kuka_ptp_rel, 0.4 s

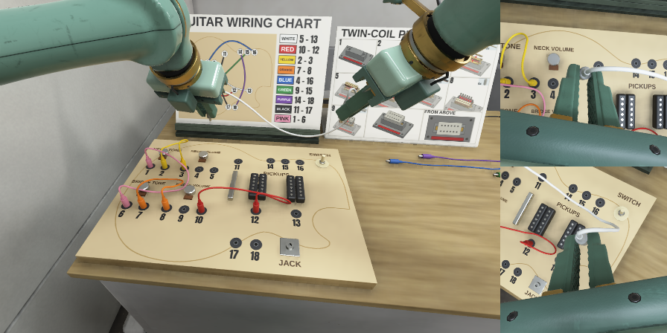R joints 134 50 -102 112 -103 75 -172, 544 -158 221, 47 33 -82, 58 -81 0, 10. L joints 117 29 -91 97 101 -88 82, 619 84 181, 55 -14 -82, -25 -97 0, 10. Torso joints 248. Base. Head 0 41. Camera 190 0 410, 75 0 -66, 0 -100 0

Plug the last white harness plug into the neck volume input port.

R: GRIP(0.0)
L: PTP_REL {A1 -4.85, A2 1.71, A3 -0.88, A4 2.70, A5 -6.08, A6 3.81, A7 -1.13}
L: GRIP(0.0)
